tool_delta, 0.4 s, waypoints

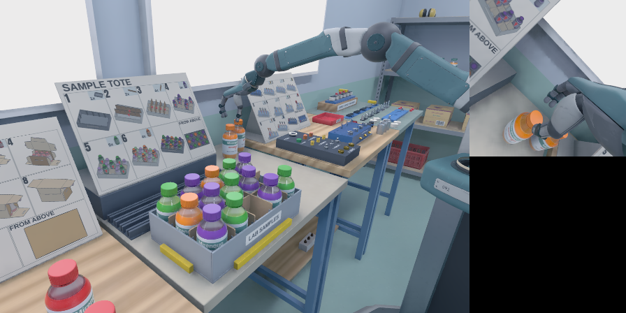R -10 271 1091, -8 99 6, -79 -10 61, 50, tips 15 14 125, 21 79 125, 4 79 125. Base. Camera 412, 1 37 93, 100 -3 0

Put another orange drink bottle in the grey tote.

R497497538500500501499t500500500i500500500m500500500 B500500500
